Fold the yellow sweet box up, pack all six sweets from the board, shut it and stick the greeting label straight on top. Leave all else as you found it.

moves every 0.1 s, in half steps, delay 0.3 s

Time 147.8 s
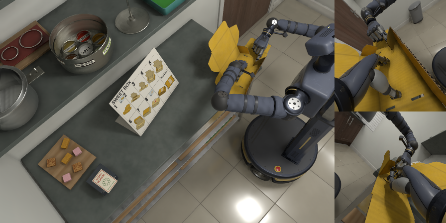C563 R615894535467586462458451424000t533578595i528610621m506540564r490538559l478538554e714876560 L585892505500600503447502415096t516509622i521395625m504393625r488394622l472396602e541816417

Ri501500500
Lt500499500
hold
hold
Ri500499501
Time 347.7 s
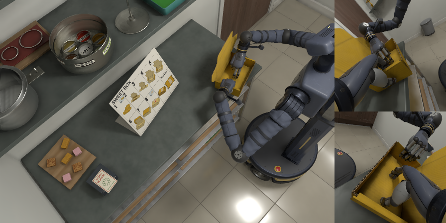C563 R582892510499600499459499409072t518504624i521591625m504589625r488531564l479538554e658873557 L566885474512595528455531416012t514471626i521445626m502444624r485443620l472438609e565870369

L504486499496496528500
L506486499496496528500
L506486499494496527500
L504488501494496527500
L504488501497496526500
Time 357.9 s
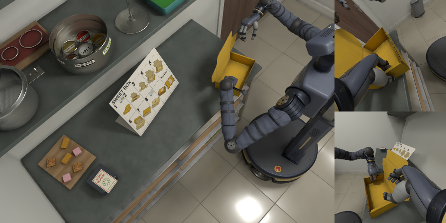C563 R592836532493576436406473478042t515519625i521575626m504575625r488576622l472578610e672863570 L566886474496600502453500412005t515463625i522443626m502443624r489460556l480467560e557868381

R498474540477526491500
R498474540477528491500
R494478538475528491500
R484484529475528493500
R471490520475528493500
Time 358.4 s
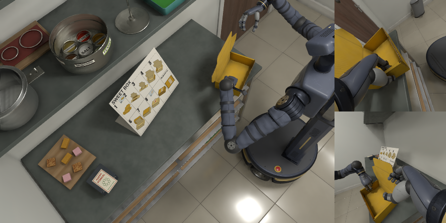C563 R592828540482563424403478505042t515519625i521575626m504575625r488576622l472578610e679862571 L566886474496600502453500412005t515463625i522443626m502443624r489460556l480467560e557868381

R468494516475528491500
R468494516475528491500
R468494518475528493500
R466496513477526493500
R456504495483520494500
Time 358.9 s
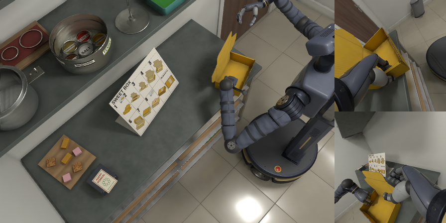C563 R586824546465546419407490534042t515519625i521575626m504575625r488576622l472578610e681863572 L566886474496600502453500412005t515463625i522443626m502443624r489460556l480467560e557868381

R448512477491512496500
R451518469
R461518473498502500500
R477512485
hold
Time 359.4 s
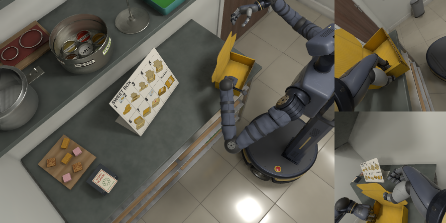C563 R575825543455537419413499549042t515519625i521575626m504575625r488576622l472578610e676864570 L566886474496600502453500412005t515463625i522443626m502443624r489460556l480467560e557868381

hold
hold
R486508489500500498500
R477512475500498498500
R475514466502498498500
R474514468
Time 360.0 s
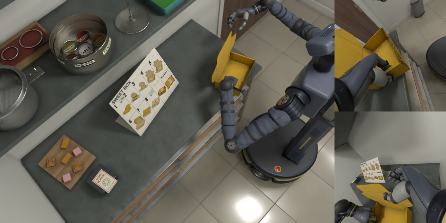C563 R572826540454537419413499549042t515519625i521575626m504575625r488576622l472578610e674865569 L566886474496600502453500412005t515463625i522443626m502443624r489460556l480467560e557868381

R474514468500498498500
R476512470501498496500
R483508482
hold
hold
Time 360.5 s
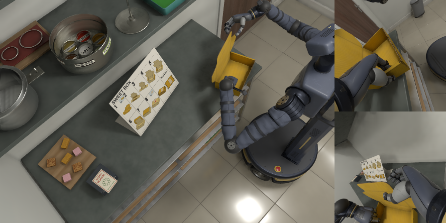C563 R567829531456539419412500548042t515519625i521575626m504575625r488576622l472578610e668865567 L566886474496600502453500412005t515463625i522443626m502443624r489460556l480467560e557868381

hold
hold
R495504503t500505500i500495500m500496500r500495500l500498500
Rt500506500i500494500r500494500l500497500
Ri500494500m500495500r500494500
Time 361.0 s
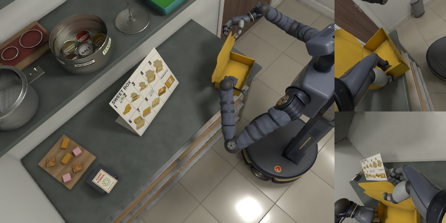C563 R566829529456540419412500548042t515519625i521575626m504575625r488576622l472578610e667865567 L566886474496600502453500412005t515463625i522443626m502443624r489460556l480467560e557868381

Rt500505500i500494500m500495500r500494500l500497500
Rt500505500i500494500m500495500r500494500l500496500
Rt500505500i500493500m500495500r500494500
Rt500505500i500493500m500495500r500494500l500496500
Rt500504500i500493500m500495500r500494500l500495500
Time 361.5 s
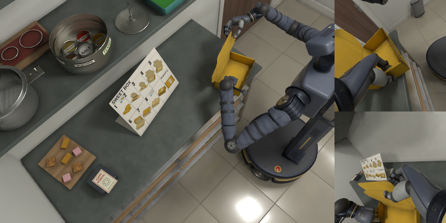C563 R566830529456540419412500548025t515527625i521566626m504568625r488566622l472573610e667866566 L566886474496600502453500412005t515463625i522443626m502443624r489460556l480467560e557868381

Rt500505499i500493499m500495500r500494499l500494500
Rt500505500i500493499m500495500r500494499l500494500
Ri500494500m500495500r500494500l500494500
Rt500503500i500495500m500495500l500494500
Rt499505500m500495500r500496500l501493499
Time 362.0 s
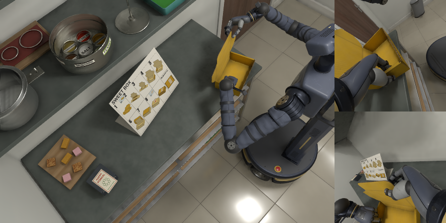C563 R566830529456540419412500548010t515533624i521556626m504561625r488558622l472566610e667866566 L566886474496600502453500412005t515463625i522443626m502443624r489460556l480467560e557868381

Rm500495500l501493499
Rt500501499m500498500r500497500l500493500
Rt501508497i499493498m500500499r500498499l500492500
Rt502516494i499489496m500498498r500497499
Rt502522491i498487494m500496497r501496498
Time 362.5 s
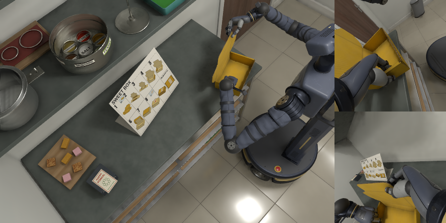C563 R566829529456540419412500548001t515537625i521552626m504553625r487552622l472555609e667866567 L566886474496600502453500412005t515463625i522443626m502443624r489460556l480467560e557868381

hold
R495502503500500500500t502522492i499487495m500497499
R498504502503500507500t503521492
R500506502505500513500
R504508501508500520500i497486494 Lt500497499r502503504l500498497
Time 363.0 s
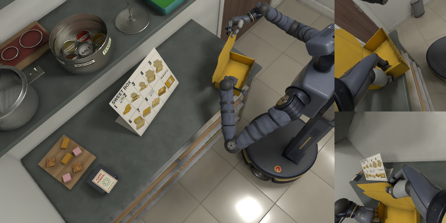C563 R566830529456540419412500548000t515539624i519551625m504552624r488552622l472549609e667866566 L566886474496600502453500412005t515463625i522443626m502443624r489460556l480467560e557868381

R504510499509500524500 Lt499495498
R505510497513498527500 Lt499492497r503503504l500498497
R505510495515498528500 Lt500487496r502502506l500497497
R504510491515500528500i501483493r500499499 L499528494t500482495r500501508
R504510491515500528500 Lt501478493r498501509
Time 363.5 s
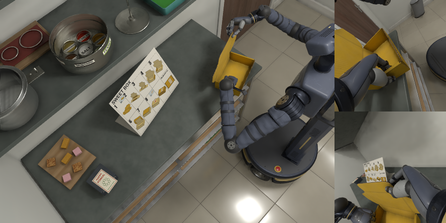C563 R567830530450537422414482547000t515539624i519552626m504552624r488550621l472549609e673872564 L566886475496600502453500412007t515466625i521444626m502444624r491461555l480465557e557869381

R504512491515498528500t501519492m500497498r500501500
R502514492515500528500
R502516492515500528500t500518492m500498499
R500516492515498528500
R500518492515498528500t498517493
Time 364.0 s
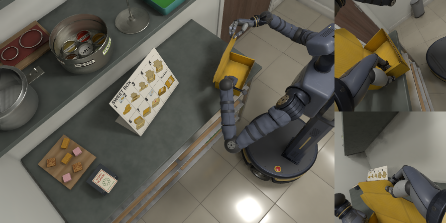C563 R570831528440532427423451542000t517540624i518554626m504551623r488549620l472549609e679879560 L566886474496600502453500412006t514464625i522443626m502443624r490461557l479463555e557868381

R498520491517500528500
R498522491517500526500
R496522491515500526500
R494522491512500521500t496515494i502481493
R491520492509500514500
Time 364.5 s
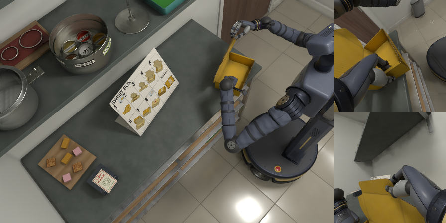C563 R572832528432526431440427532000t518542623i517555627m504551623r488550621l472549609e683884556 L566886474496600502453500412006t514464625i522443626m502443624r490461557l479463555e557868381

R489518494505500507500t494514494i502480492
R487516495502500502500
hold
Rt491514494i498482493
R489512494
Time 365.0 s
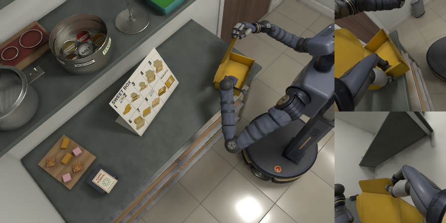C563 R573833527429521433449418528000t519542623i520556627m504551624r488550621l472549609e683890550 L566886474496600503453500412006t514464625i522443626m502443624r490461557l479463555e557868381

R489514494503498505500t490513494
R491518494506498509500i500480492
R493522494511498517500t490512494
R493526492512498521500i497481493
R493524492513498525500t489516493i492486495m500499500
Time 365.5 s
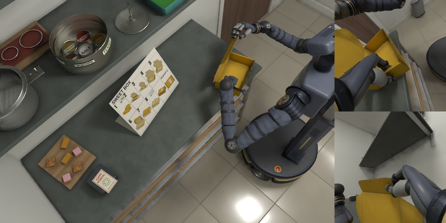C563 R573834527429520433452417526000t519543623i520556627m504551624r488550621l472549609e682892548 L566886474496600503453500412006t514464625i522443626m502443624r490461557l479463555e557868381

R495524495515498526500i494485494
R493526496515498526500t494513495i497477491m501495498r500499499
R490526498513498525500e481514465
R491526496513500523500t495512495i496480492r500497499e489506483
R493524496513500523500t495515494i496485494e492502490
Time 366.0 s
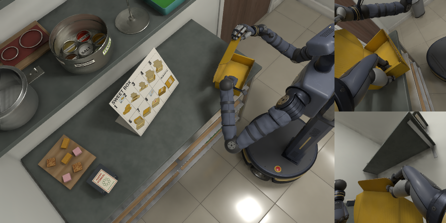C563 R574837526426512434471406516000t515543623i523556627m504554625r488551621l472549609e676899533 L566886474496600503453501412006t515464625i522443626m502443624r490461557l479463555e557868381

R493522496513498525500t496517493m500496498r501496498l501499500e488500491
R490522498513498525500t498519492i495490496m500497498r501495498
R488524499513498523500i498487495l503498499
R488524499513498523500t501518493i499486494
R490524500513500523500
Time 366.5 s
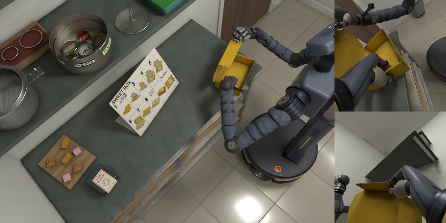C563 R575840526424501435494400504000t512538624i521550625m504552625r487553622l471550610e672900529 L566886474496600503453501412006t515464625i522443626m502443624r490461557l479463555e557868381

R490522500511498523500
R487522501511498517500t501517494i496486494m500495498r501493497l503499499
R487520501508498512500
hold
Rt502516494i497484493m500494497r501492496l503500500
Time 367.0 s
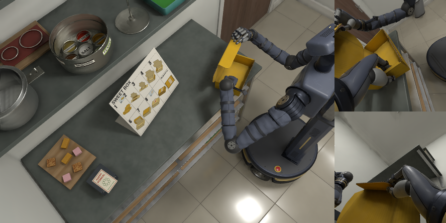C563 R574843526425491435519402491000t512539624i523551626m504554625r487554622l471549609e665899526 L566886474496600503453501412006t515464625i522443626m502443624r490461557l479463555e557868381

hold
hold
Rt503516494i495486494
hold
R490512498500498498500t501509497i497493497m500497499r501496498l501500500
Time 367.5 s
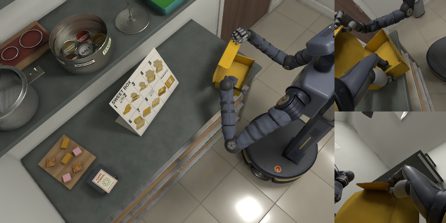C563 R574843526425490434523403490000t512539624i525550626m504554625r487555622l472550609e664899526 L566886474496600503453501412006t515464625i522443626m502443624r490461557l479463555e557869381

Rt499500500i501500500m500499500r500499500l501500500
Rt500498500i501501500m500501500r500501500l500501500
Rt500497500i501502500m500502499r500502500l500503500
Rt501496500i500502500m500503499r500503499l501504500
R492508498t501492500i501511500m500507499r500506499l502513501
Rt502485500i498518498m501511499r500514500l503521500
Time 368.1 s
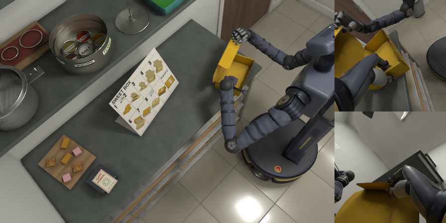C563 R574844526425490434523403489002t512538624i526553627m503556626r487557623l470550609e664899526 L566886474496600503453501412006t515463625i522443626m502443624r490461557l479463555e557869381

Rt502479500i494528496m501523499r501522499l504526499
Rt501480500i493525494m501529498r501516500l501521499
Rt501488500i494519495m501519499r501511499l500511500
Ri494509497m500503501r500504500l499504500
Ri496503500m499494502l500502500
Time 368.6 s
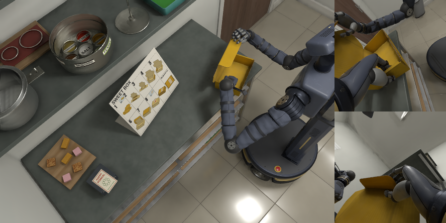C563 R573845526426490434522403489045t514519624i523581624m504577624r487577622l473577609e664899525 L566886474496600503453501412006t515463625i522443626m502443624r490461557l479463555e557869381

R499502504i498496502
R502500509i503491504l500501500
R509498516i504489504
R517498524i502490503
R528502533500500498500i502492502e528502520
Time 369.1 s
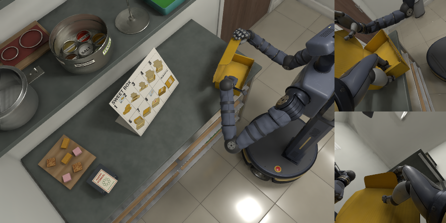C563 R574844526426490434522403489063t515510624i517592622m503584625r487583622l473586609e664899526 L566886474496600503453501412006t515463625i522443626m502443624r490461557l479463555e557868381

R539504539499500496500i502494501
R536506540494500489500
R523506538491498476500i500500499
R511506533487496466500i499503499
R511506533485496464500
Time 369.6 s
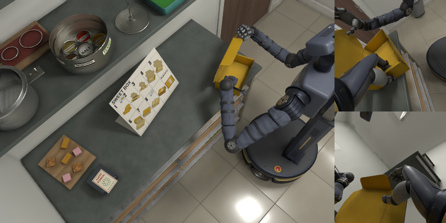C563 R582844534425492434520402490057t515510624i522580626m504583625r487583622l473585609e671900530 L566886474496600503453501412005t515463625i522443626m502443624r490461557l479463555e557868381

R511508533485498464500
R511508533485498464500i500501500e551488538
R507508532485498464500
R504510529485498464500
R498512526487498465500
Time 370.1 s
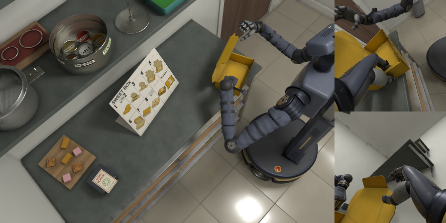C563 R587846543427506432489401502058t515510624i521582625m504583625r487583622l473585609e684898539 L566886474496600503453501412005t515463625i522443626m502443624r490461557l479463555e557869381

R489514522487498465500
R484514519485498464500
R482514519485498464500e523464544
R482514519487498465500
R482514519487498465500
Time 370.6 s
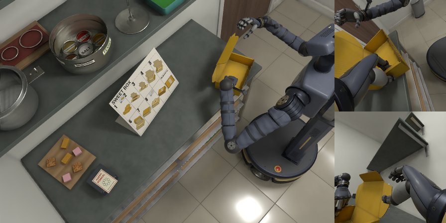C563 R588849549433520429458411515058t515510624i521583625m504583625r487583622l473585609e693891549 L566886474496600503453501412005t515463625i522443626m502443624r490461557l479463555e557869381

R482514519485498464500
R482514519485498464500
R480516518487498465500
R480516518487498465500
R478516516487498465500
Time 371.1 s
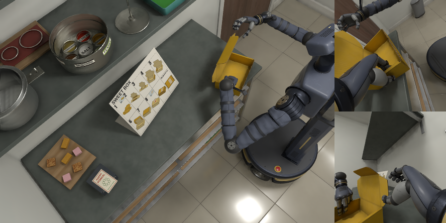C563 R584852553443530423431432524058t515510624i521583625m504583625r487583622l473585609e697881560 L566886474496600503453501412005t515463625i522443626m502443624r490461557l479463555e557869381

R472514517488498463500
R464514515486498462500
R460514514485498464500e464458525
R456516513487498465500
R456514515487498465500
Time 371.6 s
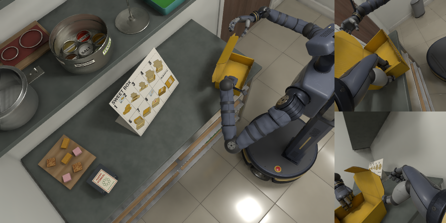C563 R579856557457537418412462529058t515510624i521583625m504583625r487583622l473585609e692870568 L566886474496600503453501412005t515463625i522443626m502443624r490461557l479463555e557869381

R456516507489498467500
R456518495491498474500
R458518479494500482500
R461518463
R468516458
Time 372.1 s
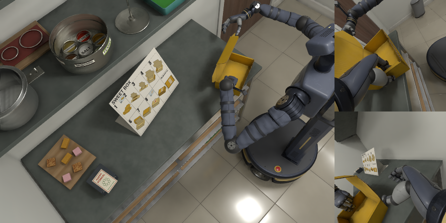C563 R569860559471537412404497529058t515510624i521583625m504583625r487583622l473585609e679862572 L566886474496600503453501412005t515463625i522443626m502443624r490461557l479463555e557868381

R479514463
R487508477
hold
R496504499
hold
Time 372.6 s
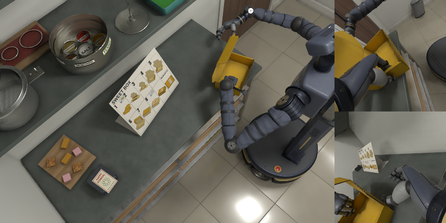C563 R562863550472537411405500530058t515510624i521583625m504583625r487583622l473585609e675863570 L566886474496600503453501412005t515463625i522443626m502443624r490461557l479463555e557868381

hold
R499502496500498498500
R504502491
R513500488502500500500
R519500488505500505500e529500506
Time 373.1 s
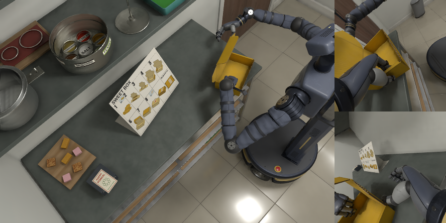C563 R562863549473537411404500529058t515510624i521583625m504583625r487583622l473585609e675863570 L566886474496600503453501412005t515463625i522443626m502443624r490461557l479463555e557868381

R522498484504500509500
R522498482504500511500
R519502479504500509500
R515504477503498505500t501497500
R511504478502498502500
